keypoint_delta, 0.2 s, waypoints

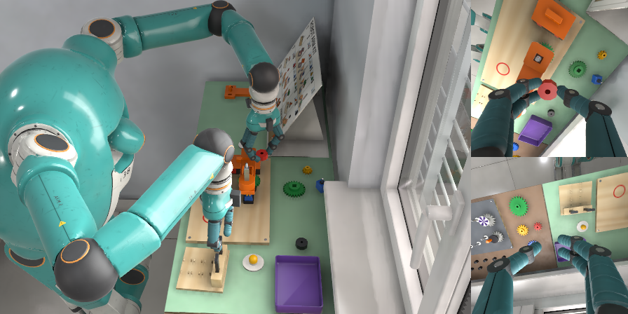R -54 851 755, 0 100 0, 19 0 98, 25, tips 0 -21 145, 12 21 146, -12 21 146. L 48 937 1125, -1 100 2, 92 0 40, 22, tips 0 19 144, 12 -20 146, -12 -20 146. Base. Camera 1114, -2 65 76, 100 3 0

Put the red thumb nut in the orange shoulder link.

R500500500499500496501500505t500500500i500500500m500500500 L478484524480500499514500500t500474487i500522491m500523491 B500500500
